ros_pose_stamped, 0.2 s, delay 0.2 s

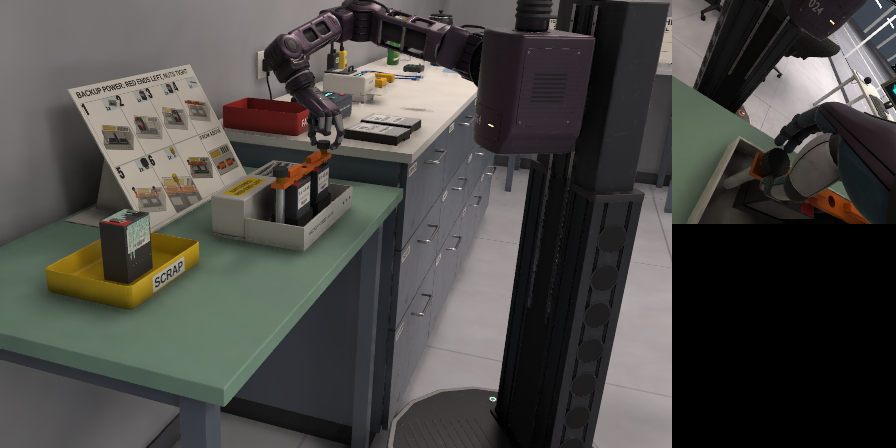R 412 -154 147, 0 1 -100, -76 66 1, 35, tips 13 15 105, 20 63 106, 5 63 105, -8 34 55, -18 33 50. Base. Camera 677 1200 484, -20 -91 -35, -98 20 4
pose: {position: {x: 0.4117, y: -0.1537, z: 0.1467}, orientation: {x: -0.415, y: 0.910, z: 0.003, w: 0.002}}
gripper: {position: 0.0352}
thumb: {thumb_x: 0.0126, thumb_y: 0.0153, thumb_z: 0.1047}
index: {index_x: 0.0202, index_y: 0.0629, index_z: 0.1056}
middle: {middle_x: 0.0055, middle_y: 0.0634, middle_z: 0.1051}
ring: {ring_x: -0.0081, ring_y: 0.0336, ring_z: 0.0555}
little: {little_x: -0.0176, little_y: 0.0330, little_z: 0.0501}
base: {forward: 0.0000, left: 0.0000, turn_left: 0.000}

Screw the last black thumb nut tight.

pose: {position: {x: 0.4116, y: -0.1553, z: 0.1468}, orientation: {x: -0.427, y: 0.904, z: 0.001, w: 0.000}}
gripper: {position: 0.0355}
thumb: {thumb_x: 0.0126, thumb_y: 0.0145, thumb_z: 0.1047}
index: {index_x: 0.0202, index_y: 0.0628, index_z: 0.1056}
middle: {middle_x: 0.0050, middle_y: 0.0642, middle_z: 0.1051}
little: {little_x: -0.0174, little_y: 0.0330, little_z: 0.0502}
base: {forward: -0.0001, left: -0.0002, turn_left: 0.000}
